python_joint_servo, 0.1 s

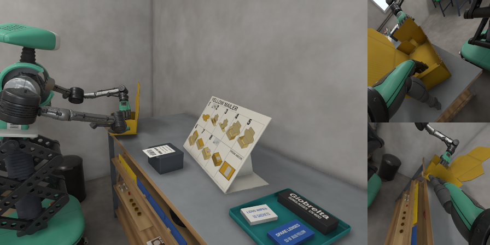R joints 116 99 -123 111 135 -53 -83, 400 -322 801, 9 23 -97, 32 91 25, 29, tips 56 104 74, 27 144 97, 4 153 103, -17 145 98, -40 123 85. L joints 69 22 -50 72 86 -90 -70, 548 50 798, 1 1 -100, 32 95 1, 96, tips 15 12 123, 21 -106 124, 4 -106 125, -13 -107 122, -27 -102 104. Torso joints 175. Base. Camera 114 -1310 1224, 54 79 -29, 83 -56 4
right.servo_j([2.026, 1.724, -2.146, 1.929, 2.360, -0.933, -1.453])
right.gripper.move(0.029)
right.move_thumb(0.056, 0.104, 0.074)
right.move_index(0.027, 0.144, 0.097)
right.move_middle(0.004, 0.153, 0.103)
right.move_ring(-0.017, 0.145, 0.098)
right.move_little(-0.040, 0.123, 0.085)
left.servo_j([1.199, 0.383, -0.874, 1.255, 1.508, -1.563, -1.230])
left.gripper.move(0.096)
left.move_thumb(0.015, 0.012, 0.123)
left.move_index(0.021, -0.106, 0.124)
left.move_middle(0.004, -0.106, 0.125)
left.move_ring(-0.013, -0.107, 0.122)
left.move_little(-0.027, -0.102, 0.104)
torso.move(0.175)
base.move(0.000, 0.000, 0.000)

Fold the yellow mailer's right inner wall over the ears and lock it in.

right.servo_j([2.019, 1.702, -2.158, 1.912, 2.370, -0.917, -1.466])
right.move_index(0.027, 0.143, 0.097)
right.move_middle(0.003, 0.153, 0.103)
left.servo_j([1.202, 0.374, -0.898, 1.243, 1.483, -1.566, -1.225])
left.move_middle(0.004, -0.106, 0.127)
left.move_little(-0.028, -0.105, 0.102)
base.move(0.000, 0.000, 0.001)
